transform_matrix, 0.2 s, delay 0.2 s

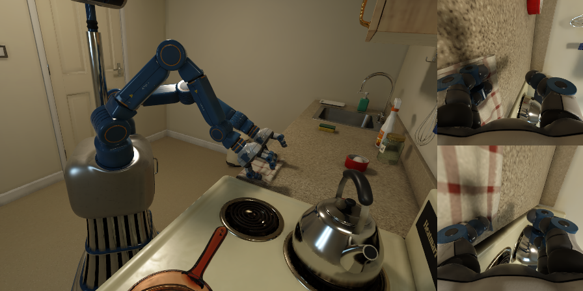R 569 -374 48, 68 -49 -54, 43 -32 84, 52, tips 0 -42 114, 15 33 118, -15 33 118. L 703 -226 52, 68 -61 -42, 31 -28 91, 51, tips 0 34 116, 15 -39 115, -15 -40 115. Camera 157 -1069 471, 28 87 -40, 96 -27 8
right matrix: 0.588 0.431 0.684 0.569 0.808 -0.323 -0.492 -0.374 0.009 0.843 -0.538 0.048; gripper: 0.052; thumb: 0.000 -0.042 0.114; index: 0.015 0.033 0.118; middle: -0.015 0.033 0.118
left matrix: 0.669 0.308 0.677 0.703 0.744 -0.282 -0.606 -0.226 0.004 0.909 -0.417 0.052; gripper: 0.051; thumb: 0.000 0.034 0.116; index: 0.015 -0.039 0.115; middle: -0.015 -0.040 0.115

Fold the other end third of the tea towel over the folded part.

right matrix: 0.588 0.422 0.690 0.580 0.809 -0.308 -0.501 -0.385 0.001 0.853 -0.523 0.050; gripper: 0.050; thumb: 0.000 -0.039 0.117; middle: -0.015 0.033 0.117
left matrix: 0.673 0.293 0.679 0.717 0.739 -0.270 -0.617 -0.239 0.003 0.917 -0.398 0.049; gripper: 0.054; index: 0.015 -0.042 0.119; middle: -0.015 -0.041 0.119
